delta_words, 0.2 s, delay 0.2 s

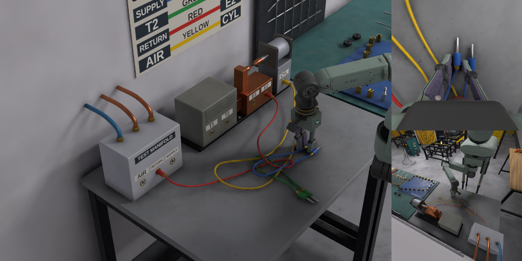R 318 1227 1541, 8 99 8, 69 0 -72, 22. Base. Camera 2048, -2 60 80, 100 4 0

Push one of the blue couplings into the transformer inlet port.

R right 0 tipaway 0 close 22
